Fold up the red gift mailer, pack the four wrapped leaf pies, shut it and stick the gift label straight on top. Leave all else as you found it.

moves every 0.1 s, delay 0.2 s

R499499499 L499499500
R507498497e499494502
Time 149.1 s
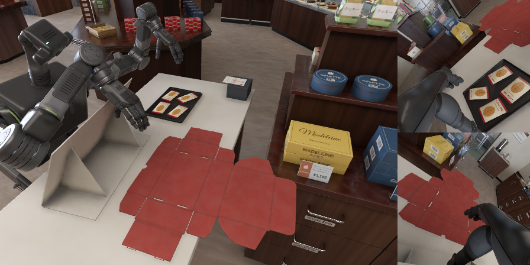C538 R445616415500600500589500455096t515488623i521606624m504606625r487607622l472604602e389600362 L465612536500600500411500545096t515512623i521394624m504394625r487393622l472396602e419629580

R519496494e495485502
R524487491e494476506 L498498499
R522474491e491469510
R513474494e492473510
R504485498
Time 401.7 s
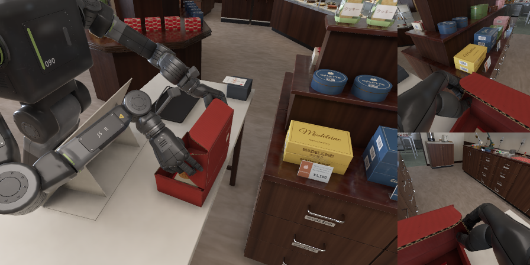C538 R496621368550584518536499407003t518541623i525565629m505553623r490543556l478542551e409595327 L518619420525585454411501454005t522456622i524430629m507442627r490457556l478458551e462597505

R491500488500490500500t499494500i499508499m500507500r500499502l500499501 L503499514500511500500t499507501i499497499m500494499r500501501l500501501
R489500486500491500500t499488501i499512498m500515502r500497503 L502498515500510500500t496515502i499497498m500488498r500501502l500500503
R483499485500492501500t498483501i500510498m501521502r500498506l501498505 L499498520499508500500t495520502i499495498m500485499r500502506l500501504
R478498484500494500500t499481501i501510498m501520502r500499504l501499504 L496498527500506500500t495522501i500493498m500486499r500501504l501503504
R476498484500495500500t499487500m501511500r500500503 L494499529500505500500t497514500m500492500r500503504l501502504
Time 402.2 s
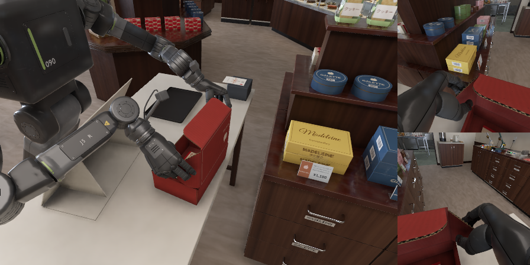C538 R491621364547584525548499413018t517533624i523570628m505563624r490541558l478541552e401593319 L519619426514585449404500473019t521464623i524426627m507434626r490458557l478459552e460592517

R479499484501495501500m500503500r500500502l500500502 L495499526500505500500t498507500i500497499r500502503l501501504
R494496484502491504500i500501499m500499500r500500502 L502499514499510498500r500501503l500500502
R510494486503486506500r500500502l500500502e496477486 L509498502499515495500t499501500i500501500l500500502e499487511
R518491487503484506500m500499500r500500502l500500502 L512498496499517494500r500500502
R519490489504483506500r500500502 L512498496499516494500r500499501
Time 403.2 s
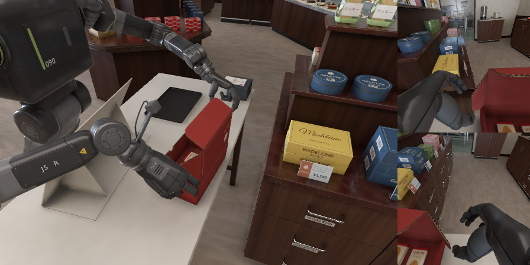C538 R490617351521585548580512442050t515514624i523580625m506580625r490540566l479539559e390577305 L524618436501583444402512517050t515485624i524421625m507421625r490460565l478461560e457581533

R511496495501483493500 L510496495499517494500
R510497497500484491500 L510496495499516494500
R508497498500485490500 L509495495499516493500
R506499500499485489500 L509496495499517493500
R505500501497486488500 L509496494499518493500
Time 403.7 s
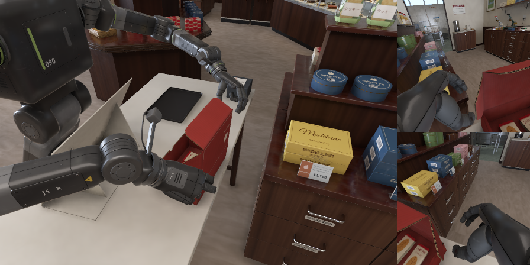C538 R497615348513582555595505470050t515514624i523580625m506580625r490540566l479539559e392575305 L529617433492582444414523545050t515485624i524421625m507421625r490460565l478461560e462576531

R504500501496488487500 L509496495499517493500
R503501501496488487500 L508497495499517494500
R501502503495489487500 L508497495499517494500e513504473
R500502504494489486500 L509496494499516494500
R499502504494489486500 L505497497499510495500
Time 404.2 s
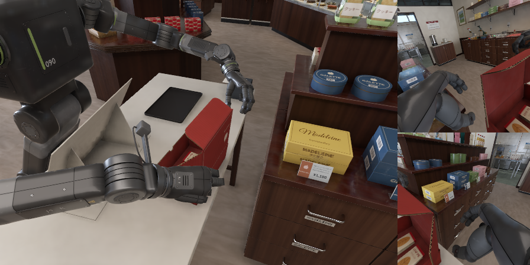C538 R501615348517582555598483495050t515514624i523580625m506580625r490540566l479539559e392579307 L535616430485583446435533568050t515485624i524421625m507421625r490460565l478461560e466581520

R499502504494491487500 L501499499
R499501503496495491500
hold
hold
L499499500
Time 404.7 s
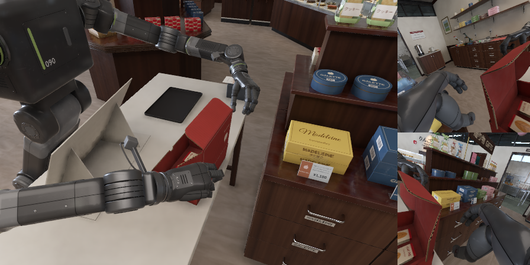C538 R501616350527583550592462513050t515514624i523580625m506580625r490540566l479539559e390584309 L537615428482583447448538577050t515485624i524421625m507421625r490460565l478461560e469582513

R498499503 L498499499500501500500
R494499514500502500500e498494496 L492498494500503500500
R490498526500503500500 L486498488500504500500
R494497527500503500500 L485498485
R501498521 L488499485
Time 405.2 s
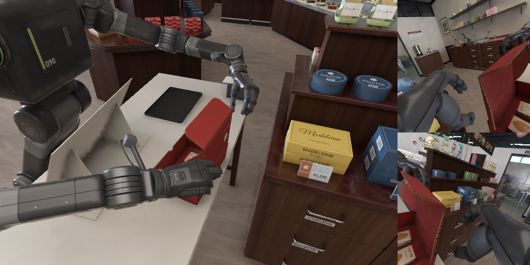C538 R500616355528582549592462511050t515514624i523580625m506580625r490540566l479539559e389583308 L534615426480583448451538578050t515485624i524421625m507421625r490460565l478461560e469582512

R506499519 L490499484
R506500518 L491500485
R503499516 L490499488
R499498515 L488499491
R497498515 L487498493
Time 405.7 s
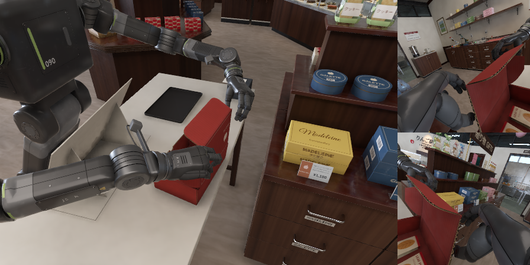C538 R502616364528583549592462510051t514514624i523580625m506580625r490540566l479539559e393584309 L529615418480583448451537579050t514486624i524421625m507421625r490460565l478461560e469583511

R495499515 L486499494
R487502515498500498500t504502500 L481502500500501498500t503499501e493501513
R479506516497499496500t504503500 L475507506499501495500t504498501e488503521
R477509514497499496500t505504500 L475510509499500495500t505497501
R479511512497500496500 L478511507499500495500t506497500
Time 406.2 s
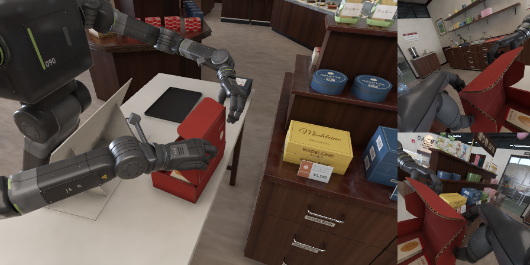C538 R499617371530583547591461511052t512512624i523580625m506580625r490540566l479539559e393586311 L522615417481584448453538579052t512488624i524421625m507421625r490460565l478461560e467583515

R482513510497500496500t506502501 L482513506499501496500t505497500
R484514509497499497500 L484514505499501496500t505497500
R487514508497499497500 L485514504499500496500
R488515507497500497500 L487514504499500495500
R489515507497500497500 L489514505500501495500
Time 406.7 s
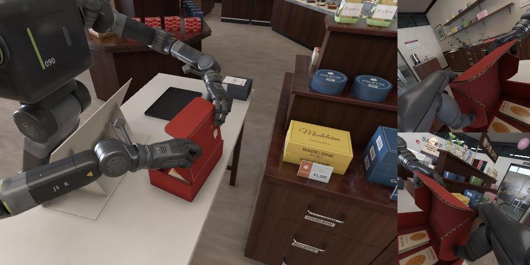C538 R489623376535584542588456515050t516515625i523580625m506580625r490540566l479539559e384592312 L513622421488584447457544579050t516486625i524420625m507421625r490460565l478461560e460586524

R490516506497499497500i500499500 L490514505500501496500
R492517504497499497500 L491514504499500496500t501498500
R493518503496500497500t501500500i500498500 L492516502499500496500t500498500
R494518503496500497500i501497500 L494516501500501495500i500502500
R495517503497499497500t500500499 L496515500500501495500
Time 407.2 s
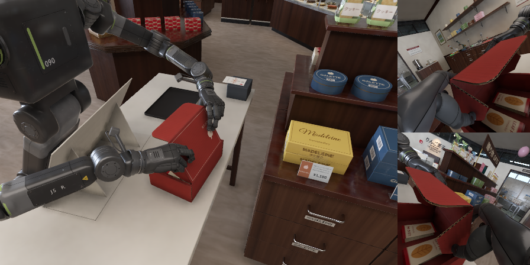C538 R485631379539584538586452519050t517515625i523581625m506580625r490540566l479539559e379598315 L508630423495584446461548579050t517485625i524420625m507421625r490460565l478461560e455591527

R496512502498499498500t499501499 L498510500t499498500
Ri500496500 Li500502500
L500500500
Rt500502500
Ri499495500 L500499500501500500500t499498499
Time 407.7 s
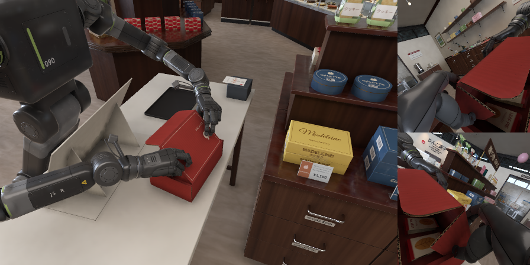C538 R484636379542584535583449521052t516513624i524581625m506580625r490540566l479539559e376602318 L507635423498584446464550579050t516486625i524421625m507421625r490460565l478461560e452595527

R499502501498500503500 L499500500503500500500
R498502501496501506500i499495500 L498500500506500500500e509487503
R498502501496501507500t500503501i499494500 L498501500507500500500
R498502500496500507500t501503501 L498501500507500501500
R498503500496500508500 L497501501508499501500t502497500
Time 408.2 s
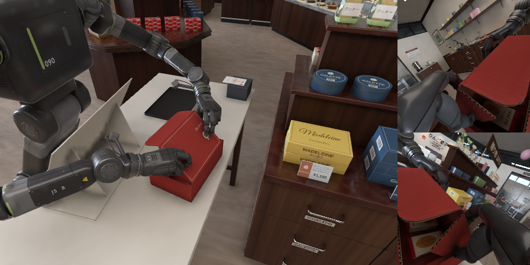C538 R483636380539586532586454522052t514513624i524581625m506580625r490540566l479539559e377602318 L507635424499587451464545582051t514486624i524420625m507421625r490460565l478461560e453592527

R497503500496500508500i500494500 L498500502508499501500
R498502500497500505500 L502498508i500503500
R498502500 L505494515
L505487518t503497500
Ri499495500 L503481518t501500500e498486514
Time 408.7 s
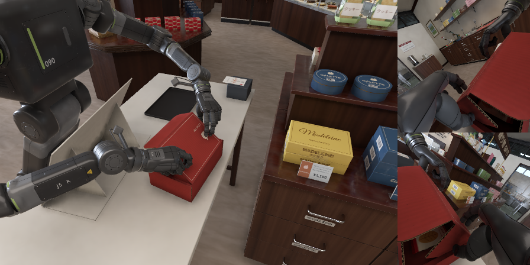C538 R483636380530591528590463524049t515515625i524579626m506580625r490540566l479539559e381600317 L507635426498592460463536586050t514485624i524420625m507421625r490460565l478461560e457586528

Rt501501499 L502478517t500502500i500499500
Rt501500499 L501479515501500499500
L499483511507499499500
L496487506513497499500i500499500
L493489502516495499500
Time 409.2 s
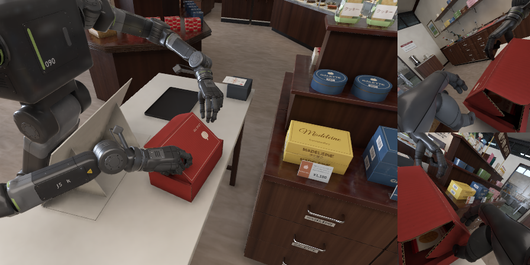C538 R483636380530591528590463524049t515515624i523579626m506580625r490540566l479539559e381600317 L509626435499593462463535586049t516485624i524422625m507421625r490460565l478461560e456580535

L490489501516493498500
Ri500495499 L487487499515492497500t499500500
Rt501500500 L483486496513490496500
L478487490508487495500
L473488485501486495500
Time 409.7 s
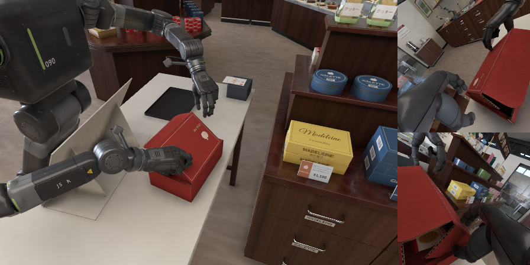C538 R483636380530591528590463524049t515515624i524579625m506580625r490540566l479539559e381600317 L504621437505599489454512588050t515485624i524421625m507421625r490460565l478461560e459571536

Rt500499501 L472491483495486496500
L473494483490487497500
L476496483487489498500
L480498484487490499500
L488499490492494499500
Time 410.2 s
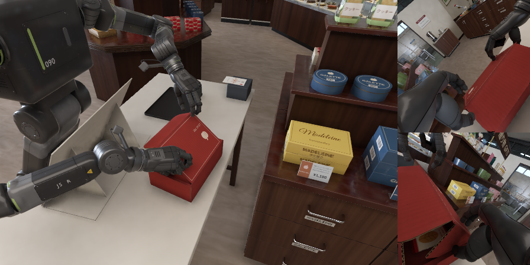C538 R483636380530591528590463524051t515514625i524579625m506580625r490540566l479539559e381600317 L491616430515598486435521573050t515485624i524421625m507421625r490460565l478461560e459577533

hold
L499500500499500500500
hold
hold
L498506501502500502500t500503500i500497500m500497500
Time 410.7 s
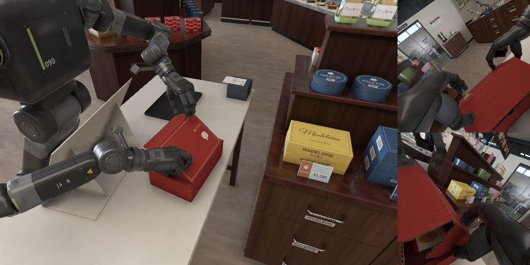C538 R483636380530591528590463524051t515514625i524579625m506580625r490540566l479539559e381600317 L487616426517596477430528566050t515485624i524421625m507421625r490460565l478461560e456583532

L496513501503500505500t500507500i500493500m500493500
Ri500496500 L499514500
L504512498
L506511496e502502496
L507510496
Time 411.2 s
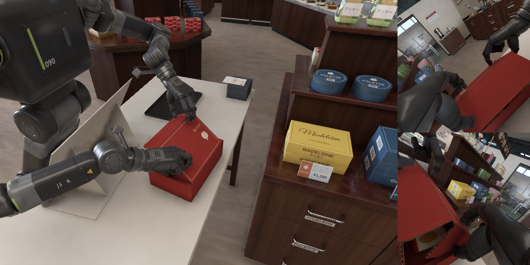C538 R483636380530591528590463524051t515514625i524579625m506580625r490540566l479539559e381600317 L486621426512597479429523567062t515492624i524415625m507414625r490460565l478461560e456584532

L507509497t500500501
L506508497
L507507497t500498501
Ri499496500 L506507496
L504505497t499497500
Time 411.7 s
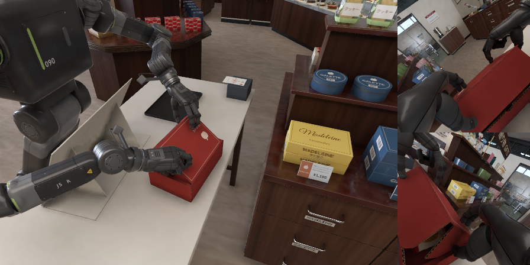C538 R483636380530591528590463524051t515514625i524579625m506580625r490540566l479539559e381600317 L490626424512597479429523567066t515495625i524414625m507414625r490460565l478461560e457585530

Lt499496500
hold
hold
Ri500497500 Lt500501500i500505500m500505500
L501499500
L502499500i500505500m500505500
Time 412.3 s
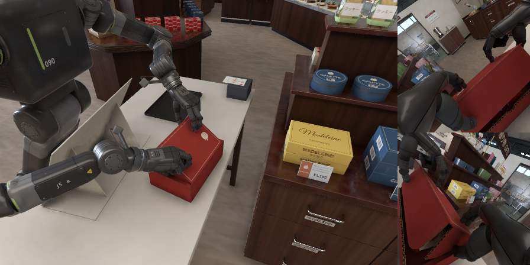C538 R483637380530591528590463524050t515514625i523579626m506580625r490540566l479539559e381600317 L491628424512597479429523567065t515494625i524414625m507414625r490460565l478461560e457586528

L503500500t500499500i500501500m499500500
Lt500492500i500502500m499502500l500500499
Lt499491500r500500499l501500498
Ri500498499 L500499499500500500500t499491500i500503500m500503500r500500498
Lt500492500i499504500m500503500
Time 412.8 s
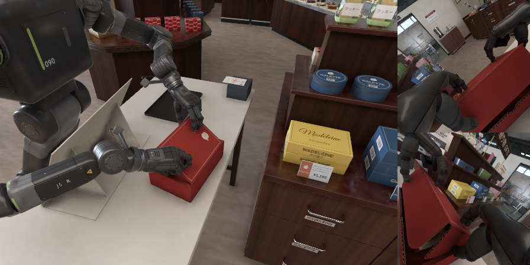C538 R483637380530591528590463524050t515514625i523578626m506580625r490540566l479539559e381600317 L492628424512597479429523566060t516495625i524420625m506419625r490460565l478461559e458586528

Ri501499500 Li499505500m500503500
L499500500t501492500i500505500m500503500
L499500500m500503499
R499501500 Lt500492499i500505499m500504499l500500499
Lt501484500
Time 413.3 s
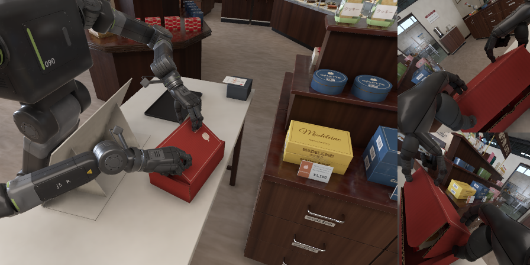C538 R483637380530591528590464524051t515514625i524579625m506580625r490540566l479539559e381600317 L492628423512597479429523566054t515491625i524422626m506422625r491460564l479461558e458586528

Ri500499500 Lt501484500m500502500
Lt501487500
Lt500492500m500502500
Lt499494500
Li500503500
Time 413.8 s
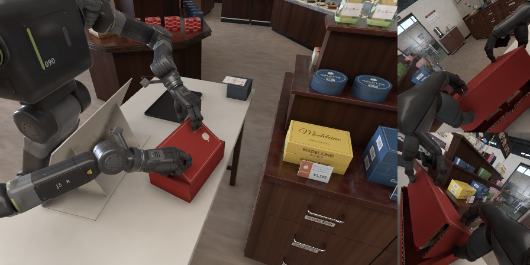C538 R483637380530591528590464524051t515514625i524579625m506580625r490540566l479539559e381600317 L492628423512597479429523566045t516484626i524423625m506423625r491460563l479461557e458586528

hold
hold
Ri499499500
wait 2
L498504501497500495500
Ri500499500 L496509501494500490500
L495511502493500488500
Ri501500500 L495510502494500489500
Ri501501500 L496511503494500490500
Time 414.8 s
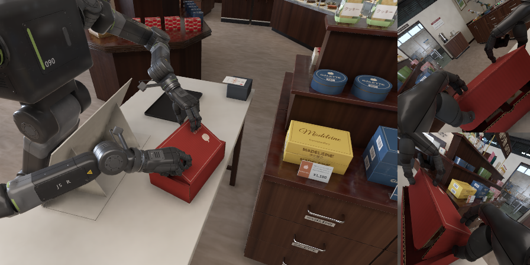C538 R482637380529592528590464524050t515514625i523578625m506580625r490540566l479539559e381600317 L491630424523594473432535564044t515483626i524424625m506424625r491460563l479461557e452590531

Ri500501500 L496512503495500492500
L497509502497500495500
hold
hold
hold
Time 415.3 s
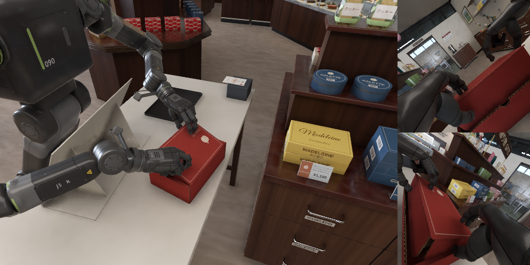C538 R482637380529592528590464524051t515514625i524579625m506580625r490540566l479539559e381600317 L490634425533588467437547561043t515482626i524423625m506424625r491460563l479461557e445596533

Lt498515499i500499500m500499500
Lt496525499i500499500m500499500
Lt495527497i500501500m500500501
Lt496522494i500501500m500501500
Lt498514495
Lt499506498
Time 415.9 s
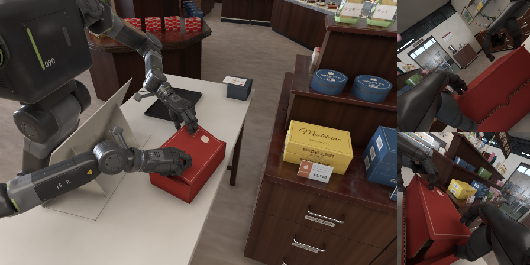C538 R482637380529592527590464524051t515514625i523579625m506580625r490540566l479539559e381600317 L490634425533588467437547561068t512505625i524422625m506423625r491460563l479461557e444596533

Lt500501500
Lt500498501
hold
hold
L499506502502505502500
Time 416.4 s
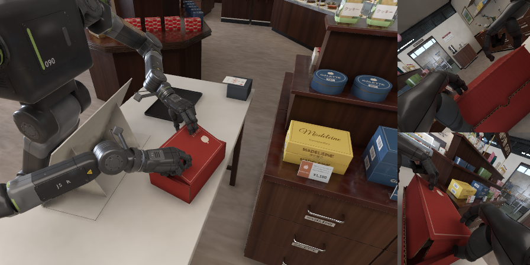C538 R482637380529592527590464524051t515514625i523579625m506580625r490540566l479539559e381600317 L490634425533588466437547561079t509517621i524423625m506423625r491460563l479461557e444596533

L498512504503510504500
L498516506504512505500
L499517506504511505500
L500514504504509505500m500501500
L500510502503507504500
